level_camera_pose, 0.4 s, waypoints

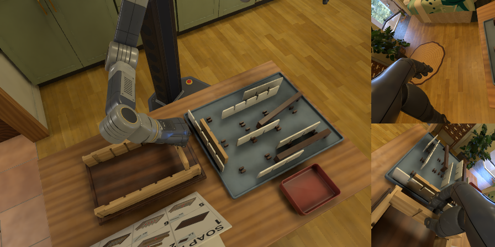R -62 644 323, 3 100 -1, 90 -3 42, 7, tips 16 36 124, 24 58 126, 6 58 125, -10 43 56, -22 42 51. L 393 493 788, 0 100 0, -83 0 55, 96, tips 15 12 123, 21 -106 124, 4 -106 125, -13 -107 122, -28 -104 102. Base. Camera 759, -4 86 51, 100 5 0
R484661331503600499590497542007t500500500i500500500m500500500r500500500l500500500 L598623447500600500417500555096t500500500i500500500m500500500r500500500l500500500 B500500500

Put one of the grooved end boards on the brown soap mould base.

R485663330502600503591497542000t501519493i498490496m499491495l501500501
